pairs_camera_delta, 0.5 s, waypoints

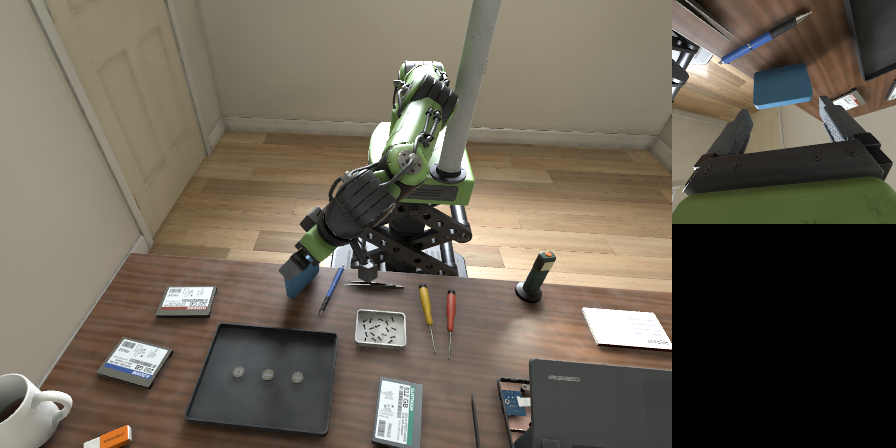R -56 57 718, -44 41 80, -58 55 -60, 94. Camera 623, -1 -74 -68

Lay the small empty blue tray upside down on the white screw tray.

position x=+1 y=+30 z=+28 rotation rx=+0.1 ry=+0.1 rz=+0.0
